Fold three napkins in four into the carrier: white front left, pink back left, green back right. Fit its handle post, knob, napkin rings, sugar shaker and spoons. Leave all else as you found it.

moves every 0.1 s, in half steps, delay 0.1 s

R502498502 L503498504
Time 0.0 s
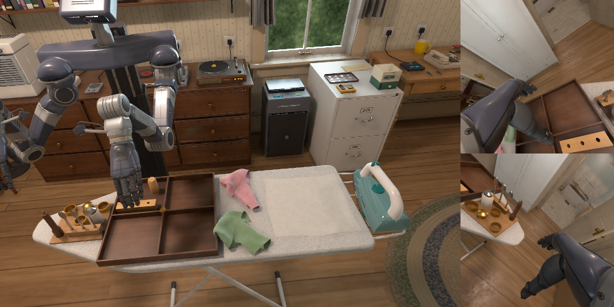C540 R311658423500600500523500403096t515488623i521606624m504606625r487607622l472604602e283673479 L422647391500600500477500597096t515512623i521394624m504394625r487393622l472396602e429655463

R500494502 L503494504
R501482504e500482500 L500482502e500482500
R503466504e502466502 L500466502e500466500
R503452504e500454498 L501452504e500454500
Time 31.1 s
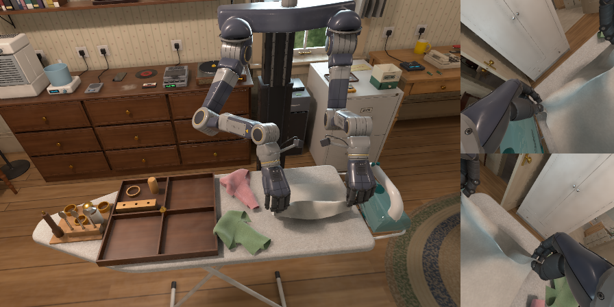C540 R535677397501600493521493403000t516542622i521557625m503556625r488552622l472554609e474648479 L592678401499600493506507600000t518452624i521438626m503452626r488451621l473450609e607664498

R498484539496500499500e490514522 L496482542496500501500
R498488531 L498488533498500500500
R500492520498500500500 L500494522498500500500
R500496510t501515494 L500498512
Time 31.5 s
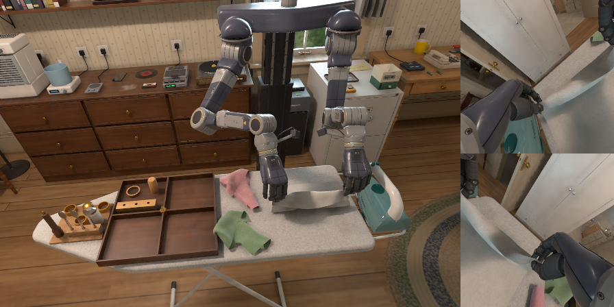C540 R534674404502599490521490403000t516542622i521557625m503556625r488552622l472554609e472651484 L591674409499599490506510599000t518451624i521437626m503452626r488451621l473450609e607667504

hold
hold
Ri499489496r500499500l501499500
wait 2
R500502512496500499500t501516493 L502500510496500499500
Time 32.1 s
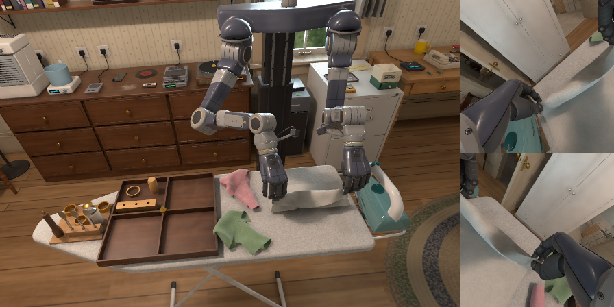C540 R534674405502599490521490403000t516542623i521557625m503556625r488551622l473553609e471652485 L591674410499599490506511599000t518451624i521437626m503452626r488451621l473450609e607668505

R500504522491500498500 L502502520492500500500
R499506535487500496500 L503506534486500501500
R498510543485500497500 L504510540482500502500
R498514543483500497500 L504514540482500502500
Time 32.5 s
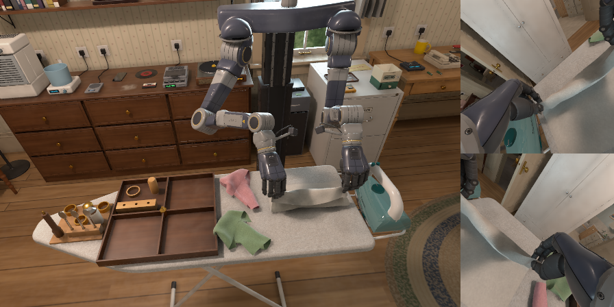C540 R534675409503599484521484404000t516542623i521557625m503556625r488551622l473553609e471656492 L591675413499599483506517598000t518451624i521437626m503452626r488451621l473450609e608670512

R500518541483500497500e512538579 L505518538482500502500
R501524536483500495500e519536586 L505524534482500502500
R501530535483500495500e527534593 L504528532482500502500
R500534533483500497500e528528592 L502534530482500502500
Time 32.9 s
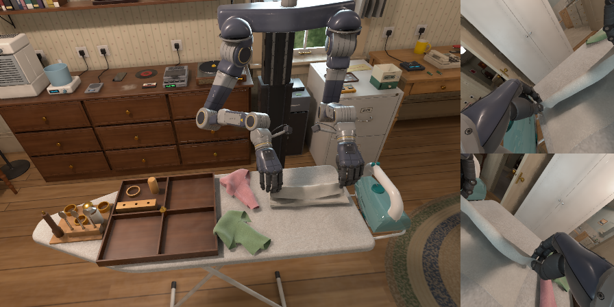C540 R534679417506596471520470407000t516543623i521557625m503556625r488551622l473553609e474665510 L592679421498595470506530595000t518451624i521437626m503452626r488452621l473450609e609673529

R502536528483500497500 L502538528484500501500
R500532520485500497500 L502534520486500501500
R501526516489500498500 L503526514490500500500
R502516510 L502514508494500501500
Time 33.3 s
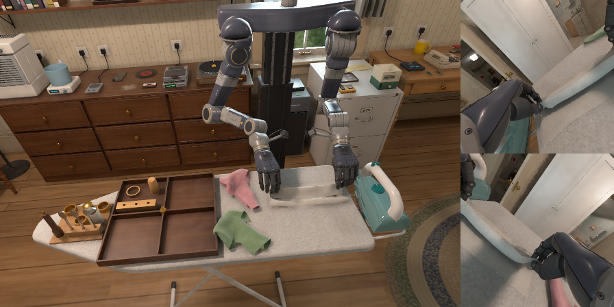C540 R534686422509591459519458411000t516543623i521557625m503556625r488551622l473553609e477668527 L592686426497591458506542591000t518451624i521437626m503452626r488452621l473450609e611673544

hold
R498502502 L500500502500500500500
L500500502
hold
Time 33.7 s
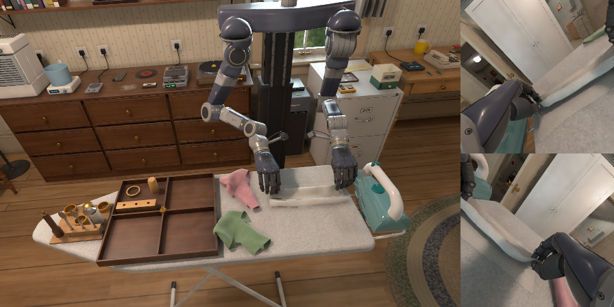C540 R534688423509590457519456412000t516543623i521557625m503556625r488551622l473553609e476668529 L592688426497590456506544590000t518451624i521437626m503452626r488452621l473450609e611673546

hold
R500498502t501515493 L500498502t500480491
R500496502t500507497i499496498m501499499r499506500l499505501 L500496502t499491495i499508497m501499498r499494501l499494501
R500494502t499491501i499507500m501509500r500511500l500510501 L500494502t498511500i500498499m500488500r499483502l498485501
R500494500t499480502i500515500m501515500r500522501l499517501 Lt498522501i500491500m500478500r500480500l500478500
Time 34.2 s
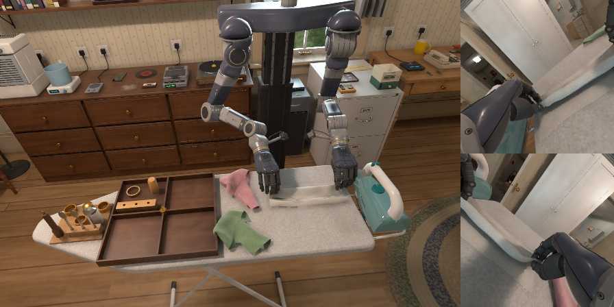C540 R534688423509590457519456412000t516542622i521557625m504557625r487553622l472555609e476668529 L592688426497590456506544590000t518451624i521437625m503451625r487449622l472447610e611673546

Rt499478502i500516501m500514500r500516500l499516500 L500496502t497524500i500490500m501481500
Rt499485501i500510500m500509500r500511499l500511499 Lt498522500m501485500r501492499
Ri500503500l501506499 Lt499511500i500497500r500494500l501495499
Lr500496500
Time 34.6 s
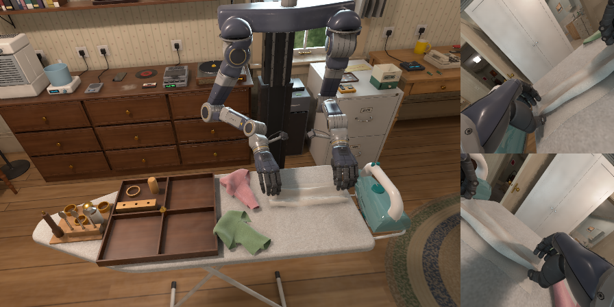C540 R534687423509590457519456412035t515522624i521572625m504572625r487572622l472572609e476668529 L592687426497590456506544590033t515476624i521427625m504430625r488430622l472427610e611673546

Lt500501500
Rl500501500
R500494502e508504500 L500496502502500500500
R500474502511500502500 L500476502510500500500
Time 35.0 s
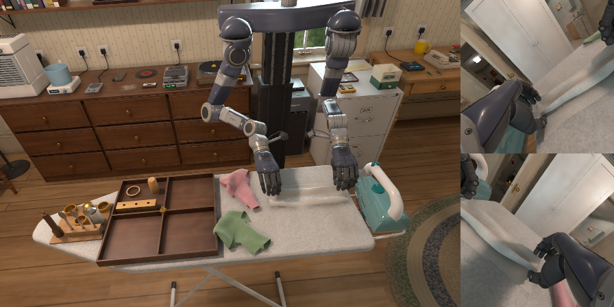C540 R534687423509590457519456412036t515521624i521572625m504572625r487573621l473574609e476668529 L592687426497590456506544590037t515479624i521427625m504427625r487427622l473425609e611673546

R501456504519500504500 L498454502518500498500
R505468505515498503500 L498464502516500499500
R503488504
L500498502
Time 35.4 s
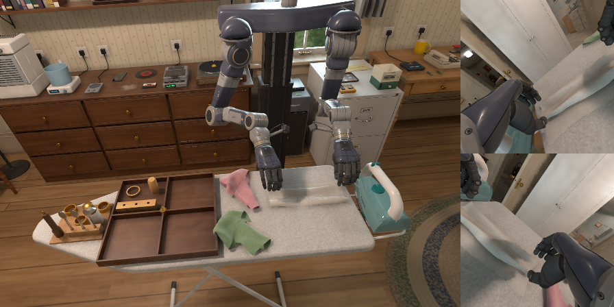C540 R534681423507594467521466408036t515521624i521572625m504572625r487573621l473575609e481670524 L592681427498594466506534594037t515479624i521427625m504427625r487427622l473425609e610674539

R499498504
hold
hold
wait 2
R501498504506500501500t500492500i500508500m500508500r500508500l500508500 L499496504506500499500t500508500i500492500m500492500r500492500l500493500
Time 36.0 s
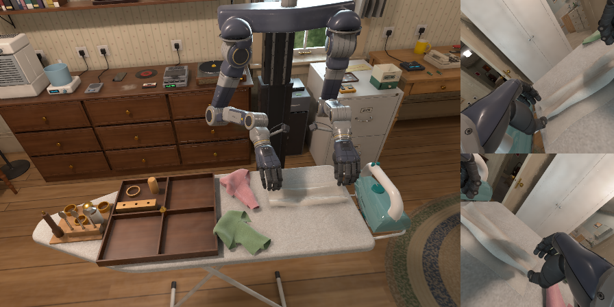C540 R534681424507594466521466408036t515521624i521572625m504572625r487573621l473575609e481670524 L592681427498594466506534594037t515479624i521427625m504427625r487427622l473425609e610674538

R503496505513500504500t500484500i500517500m500517500r500515501l500514500 L495496507512500498500t500516500i500484500m500484500r500484500l500484500
R505496507519500504500t500480500i500521500m500519500r500520500l501517498 L493496507520500498500t500521500i500480500m500481500r500481500l500481498
R508498509525500505500m500515500r500515500 L491496508526500499500m500485500r500485500
R508496509527500505500 L489494508528500498500l500495498
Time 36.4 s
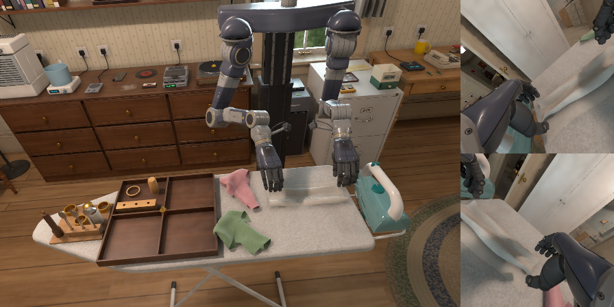C540 R534681425505597475521475406065t515507624i521587625m504587625r487587622l472588609e481670519 L591681428499597474506526596064t515492624i521413626m504413625r487413622l472409609e610674534

R508494509527500505500l500502499 L489494508528500498500m500497500
R510494510528500507500 L490494510528502498500
R510494510526500507500 L490496512528502497500
R507496507521500504500 L494498509522500498500
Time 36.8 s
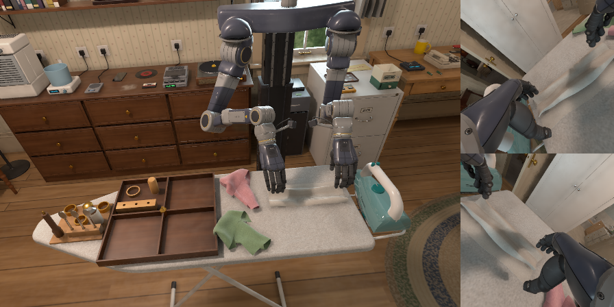C540 R536680427501600496522496402080t515500624i521594625m504594625r487595622l473593607e478664502 L589680430499600496507504600080t515501624i521406625m504406625r487405622l473406607e609673521

R503496505515500503500 L495496505516500499500
R501496504509500502500
L498498502502500500500
L501500504
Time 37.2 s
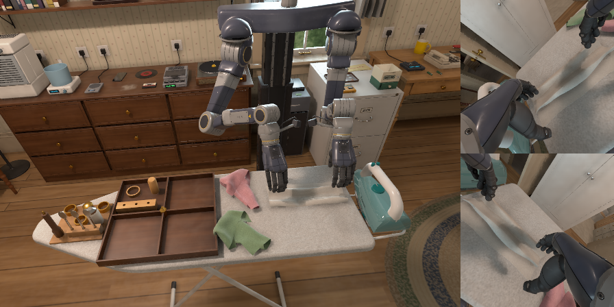C540 R537680429498600509522509403080t515500624i521594625m504594625r487595622l473594607e477661494 L588679432501600508507492599080t515501624i521406625m504406625r487405622l473406607e607671514

hold
hold
hold
R503506504 L502506500
R505514503 L502514500
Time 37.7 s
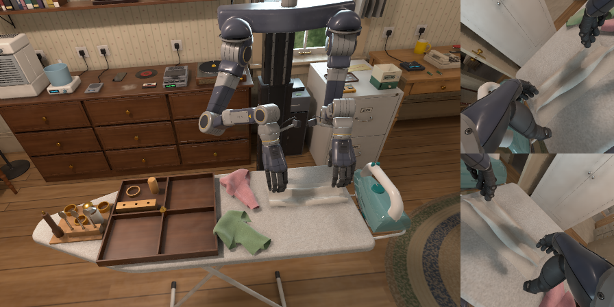C540 R537680429498600509522509403080t515500624i521594625m504594625r487595622l473594607e477661494 L588680432501600508507492599080t515501624i521406625m504406625r487405622l473406607e607671514

R503522505 L502522500
R504528507 L502528500
R503530505 L500530502
R503528504 L500530502
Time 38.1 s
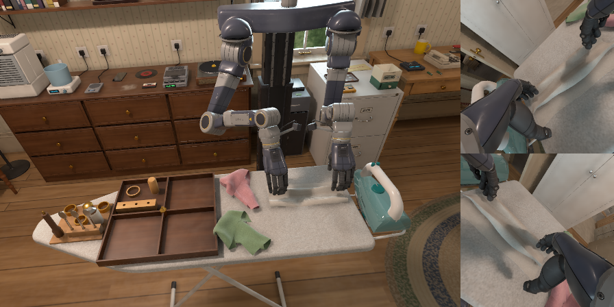C540 R538685429498600509522509403080t515500624i521594625m504594625r487595622l473594607e478663497 L588684431501600509507491599080t515501624i521406625m504406625r487405622l473406607e608672517

R501524504 L500524502
R501516504 L501516504
R501508504 L499508504
hold
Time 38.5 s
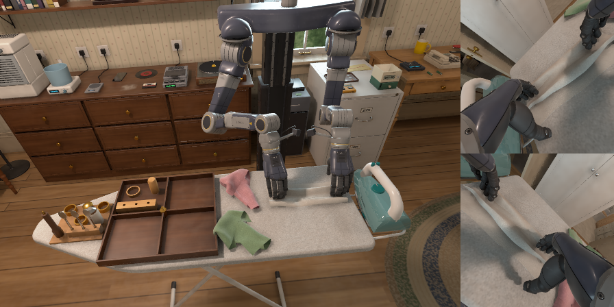C540 R538690430498600509522509403080t515500624i521594625m504594625r487595622l473594607e480665501 L588690432501600508507491599080t515501624i521406625m504406625r487405622l473406607e608672520

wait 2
Lm500501500
Rm500499500
R499500506 L501500506
R500500510 L500500510
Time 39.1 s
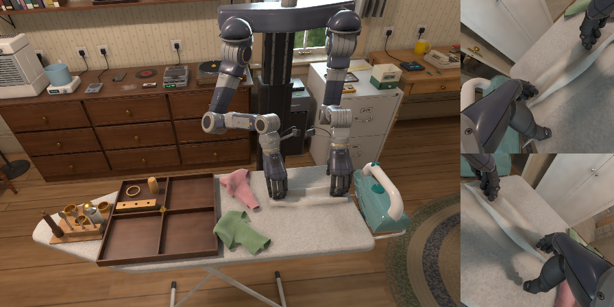C540 R538690430498600508522509403080t515500624i521594625m504595625r487595622l473594607e480665501 L588690432501600508507492599080t515501624i521406625m504405625r487405622l473406607e608672520

R499500515 L499500515
R500500518m500499501 L498500519
R500500520 L500500522
R500500520 L500500520
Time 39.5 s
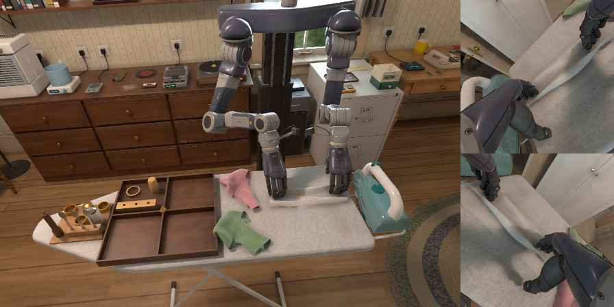C540 R538690432498600508522508403080t515500624i521594625m504595625r487595622l473594607e480666504 L588690434501600508507492599080t515501624i521406625m504405625r487405622l473406607e608673522

R498500521 L500500520
R498500521m500498500e499502515 L500500520
R499500516m500497500 L499500516m500502500
R500500512 L498500513
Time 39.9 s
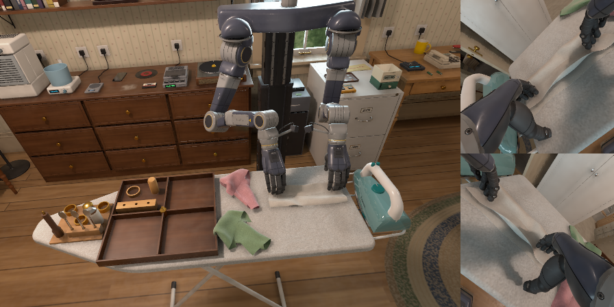C540 R537690436498600508522508403080t515500624i521594625m504595626r487595622l473594607e481667508 L588690438501600508507492599080t515501624i521406625m504405625r487405622l473406607e609673526

hold
hold
Lm500501501
hold
R498496502t500505500i500495500m500495500r500496500l499496502 L500496502t500495500i500504500m500505500r500503500l500504502
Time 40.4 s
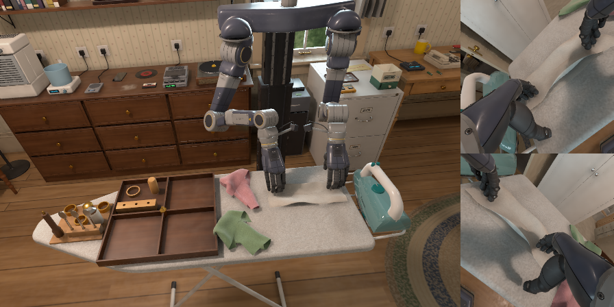C540 R537690438498600508522509403079t515500624i521594625m504594625r487595622l473594607e481668509 L587690440501600508507492599080t515501624i521406625m504406625r487405622l473406607e609673527

R498480502t500506500i500494500r500495500 L500482502t500494500i500505500r500504500
R500462502i500494500m500495500r500495500 L500464502t500494500i500505500m500505500
R502452498498500498500t500504500i500498500m500499499r500493500l500495501 L502452500t500496500i500502500m500501500r500508500l500504501
R501452494496498499500t501510500i500495500m500497499r500493500l500495500 L503452493498502500500t500490500i500505500m500503500r500508500l500505500
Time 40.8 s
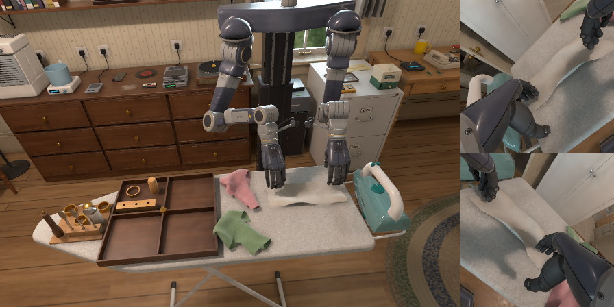C540 R537685438498600508522509403068t515505624i521588625m504589625r487590622l472590609e480667506 L587685440501600508507492599069t515495624i521411625m504411625r487409622l473410609e609673525

R501464475496496499500t500501500i500499500m500499500r500499500l500501500 L503460475494504501500t500496500i500502500m500501500r500505500
R503474453494494499500l501501500 L503470455492506502500t500501500i500501500m500501500r500498500l500499500
R502482428494494499500e485468444 L506480429492506502500
R501486412493494497500l500501500e488464441 L508486415492506502500i500499500
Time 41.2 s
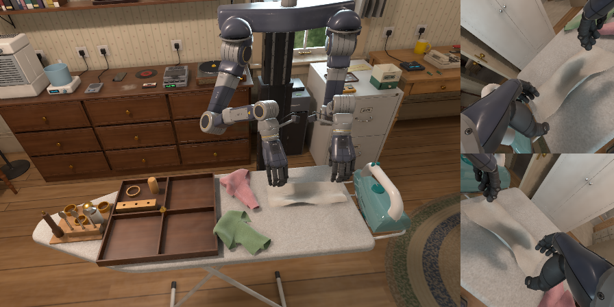C540 R538677429499600504525504403064t515508624i521587625m504587625r487587622l473588609e478663498 L588677432500600504510496599064t515492624i521414625m504412625r487414622l472412609e608672517

R500490416493496497500t500499500e495470452 L507490421494504501500l500498500
R502494436494496499500 L506494440496504501500
R502496467496498499500 L504496469496502501500
hold
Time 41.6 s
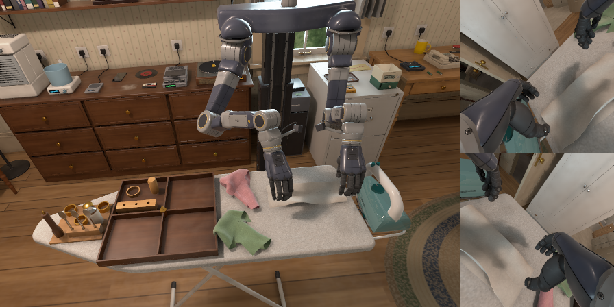C540 R538676413500600501528501404066t515507624i521587625m504587625r487587622l472590609e477656486 L590676416500600501514499599066t515494624i521413625m504412625r487412622l472410609e607667504

hold
hold
hold
hold
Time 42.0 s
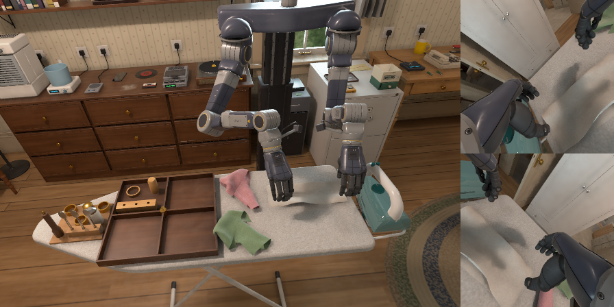C540 R538676413500600500528500404066t515506624i521587625m504587625r487587622l472590609e477655486 L590675416500600500513500599066t515494624i521413625m504412625r487412622l472411609e607667504

R500500500
R500502502 L500498502
R500500502
hold
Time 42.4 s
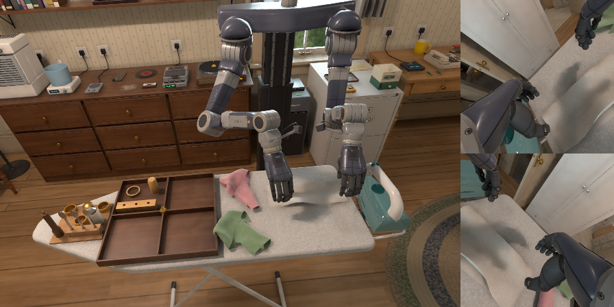C540 R538676412500600500528500404066t515506624i521587625m504587625r487587622l472590609e477656486 L590675415500600500513500599066t515494624i521413625m504412625r487412622l472411609e607667504

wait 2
R500504500t500497500i500503500m500503500r500503500l500503499 L502504498t500503500i500497500m500497500r500497500l500497499
R499512496498502500500 L501512494498498500500
R501520494498504500500i500503500r500503500 L502520491498494500500l500497499
R501524494498506500500 L502526489498494498500
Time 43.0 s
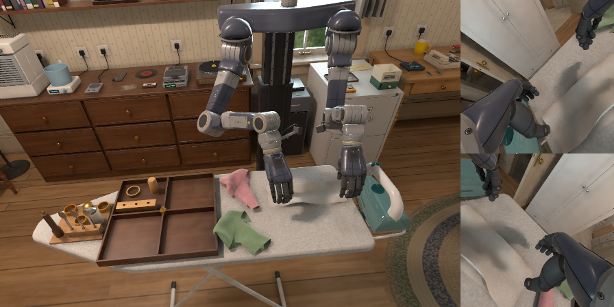C540 R538677412500600500527500404070t515505624i521589625m504589625r487590622l472592608e477656487 L590677414500600500513500599070t515496624i521411625m504410625r487410622l472409609e608667504

R501526494498506500500 L502526491498494498500
R501528496498506498500 L501528494498494500500
R500528500498506498500 L501528496498496500500
R500528502 L502528500498496500500
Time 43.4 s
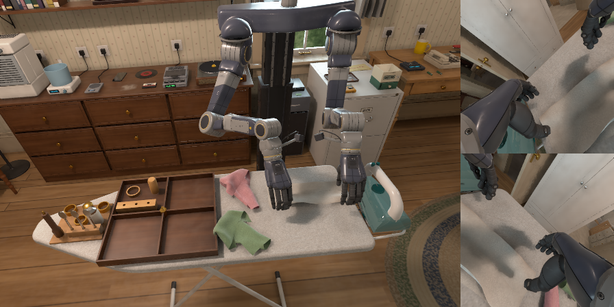C540 R538683410500600499523499403071t515504624i521590625m504590625r487591622l472593608e479658489 L590683412500600498508502600072t515496624i521410625m504410625r487409622l472408608e607668506

R500528502 L500528502
R500528502 L500528502
R500522502e499502504 L500522502
R498514502 L500516502
